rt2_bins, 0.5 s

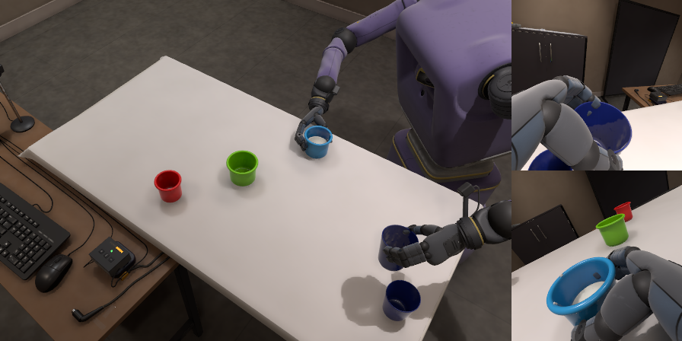R 610 152 37, -16 89 -43, 98 18 -1, 65, tips 16 1 106, 26 82 106, 7 82 106. L 565 609 196, 57 -50 -65, -74 -67 -13, 65, tips 17 -1 105, 26 -82 107, 7 -82 107. Camera 935 1015 967, -10 -64 -76, -99 16 0

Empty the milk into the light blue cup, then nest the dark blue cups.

0 128 128 128 128 128 128 99 128 128 128 128 128 128 128 128 128 120 178 105 102 138 149 100 128 128 128 128 128 128 128 128 128
